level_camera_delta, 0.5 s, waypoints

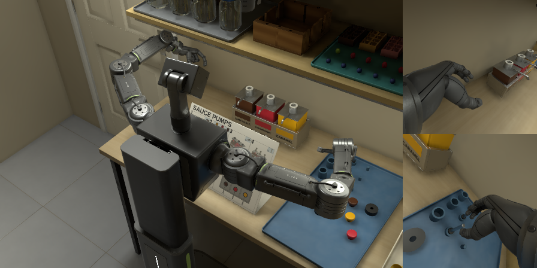R 458 1279 1238, 0 100 1, 46 0 89, 31, tips 13 17 105, 20 61 105, 5 61 106, -8 34 55, -18 33 50. L -81 1148 1777, 39 77 -51, -80 0 -60, 49, tips 13 -8 104, 20 -70 106, 5 -70 106, -8 -34 55, -18 -33 50. Base. Camera 1391, -4 66 75, 100 6 0

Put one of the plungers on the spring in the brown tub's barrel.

R504540497500500500501t500500500i500500500m500500500r500500500l500500500 L500500500500500500499t500501500i500500500m500500500l500500500 B500500500
